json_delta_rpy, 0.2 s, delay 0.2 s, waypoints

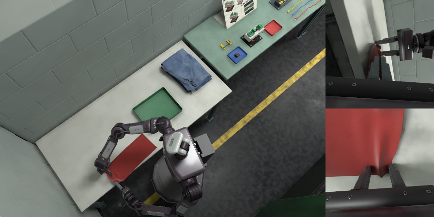R 567 -201 14, 0 1 -100, 89 46 1, 39. L 526 -59 44, 40 -90 -17, -19 -27 94, 2. Base. Camera 298 264 2206, -14 -33 -93, -93 38 1

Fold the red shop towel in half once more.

{"right": {"position": {"x": -5.8, "y": -2.2, "z": -2.9}, "rotation": {"roll": -0.5, "pitch": 0.2, "yaw": 0.0}, "grip": 0.27}, "left": {"position": {"x": -4.6, "y": -3.7, "z": 2.4}, "rotation": {"roll": 1.1, "pitch": -2.5, "yaw": -1.0}, "grip": 0.00}, "base": {"forward": -0.2, "left": -0.3, "turn_left": 0.1}}
